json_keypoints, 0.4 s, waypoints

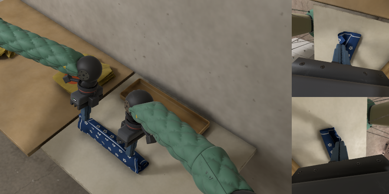R 613 -57 106, -24 0 -97, -97 -1 24, 2. L 612 168 106, -25 -1 -97, 97 1 -25, 2. Camera 148 -572 1156, 48 46 -75, 68 -74 -1
{"right": {"points": [642.3, -57.1, 222.6, 623.6, -56.5, 103.6, 602.7, -56.8, 108.8]}, "left": {"points": [642.0, 168.9, 222.1, 622.9, 168.0, 103.1, 601.8, 167.7, 108.5]}}

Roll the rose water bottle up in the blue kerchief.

{"right": {"points": [730.0, -55.5, 183.9, 689.2, -56.2, 70.6, 671.0, -56.4, 79.0]}, "left": {"points": [730.4, 170.3, 182.0, 691.8, 169.0, 67.7, 668.5, 168.7, 78.4]}}
